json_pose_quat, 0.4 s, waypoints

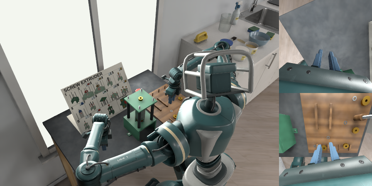R 349 -164 107, 0 0 -100, 23 -97 0, 25. L 352 340 85, 1 0 -100, 84 -54 1, 22. Base. Camera -268 654 1090, 55 -49 -68, -65 -76 2
{"right": {"position": [0.349, -0.164, 0.107], "rotation": [0.002, 0.994, 0.114, -0.001], "gripper": 0.025}, "left": {"position": [0.352, 0.340, 0.085], "rotation": [0.004, 0.878, 0.478, 0.006], "gripper": 0.022}, "base": [0.000, 0.000, 0.000]}

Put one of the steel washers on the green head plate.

{"right": {"position": [0.349, -0.176, 0.011], "rotation": [0.001, 0.992, 0.129, 0.003]}}
